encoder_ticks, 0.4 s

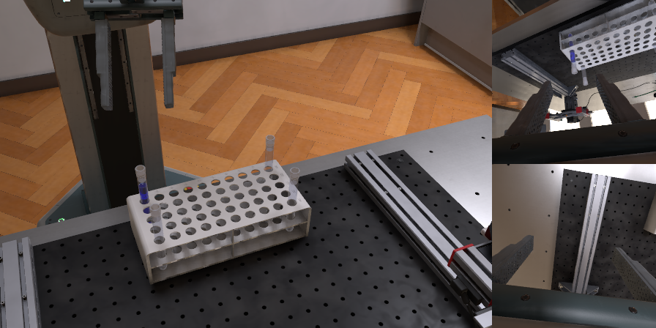R joints 92 34 -66 78 85 -115 42, 693 -276 209, 0 0 -100, 0 100 0, 128. L joints 98 17 -85 139 56 -100 102, 512 -21 181, 68 -21 -71, 29 96 0, 70. Torso joints 605. Camera 1113 -114 555, -71 30 -63, 37 93 2
3091,2440,1302,2930,3020,740,2529,128,3160,2244,1079,3632,2686,910,3203,70,605

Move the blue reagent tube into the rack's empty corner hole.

done
